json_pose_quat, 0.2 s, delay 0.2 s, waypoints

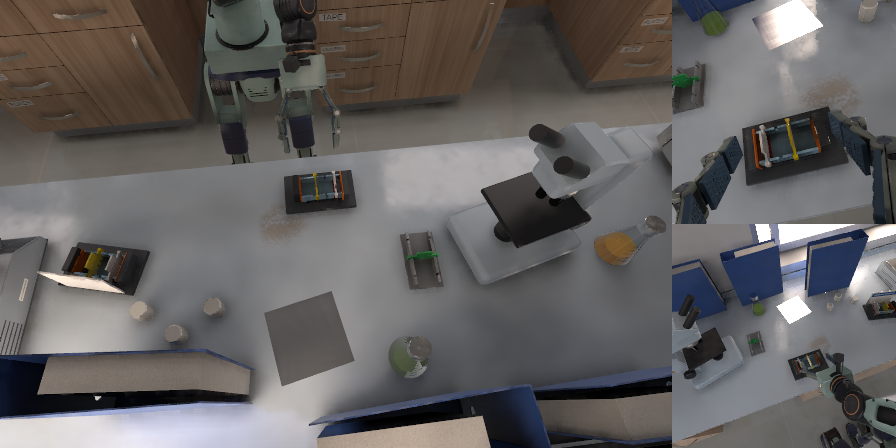R 455 161 155, 69 0 -72, 0 -100 0, 100. Base. Camera 996 169 831, -44 4 -90, 11 99 -1
{"arm": {"position": [0.455, 0.161, 0.155], "rotation": [0.002, -0.927, 0.000, -0.374], "gripper": 0.100}, "base": [0.000, 0.000, 0.000]}

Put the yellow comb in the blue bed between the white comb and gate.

{"done": true}
